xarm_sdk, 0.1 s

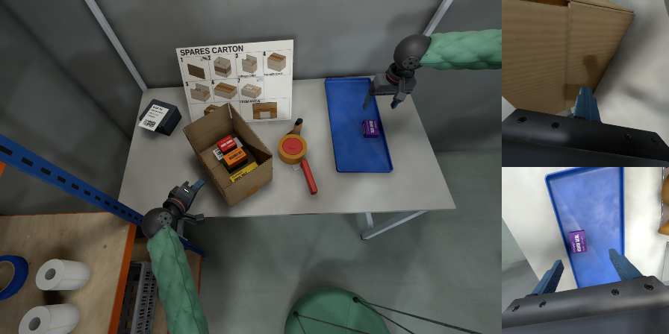R 678 -478 165, 0 0 -100, 51 86 0, 85. L 796 176 87, 48 -71 -52, -3 58 -81, 0. Base. Camera 414 157 845, 40 -19 -90, -52 -85 -6
right.set_servo_cartesian([677.7, -477.7, 165.4, 179.8, -0.1, 149.1])
right.set_gripper_position(656)
left.set_servo_cartesian([795.9, 176.4, 86.7, -122.7, 15.1, -155.3])
left.set_gripper_position(0)
base.move(0.0, 0.0, 0.0)

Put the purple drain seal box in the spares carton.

right.set_servo_cartesian([672.2, -496.3, 120.8, 179.9, 0.3, 146.8])
left.set_servo_cartesian([796.5, 176.5, 86.3, -122.7, 15.1, -155.3])
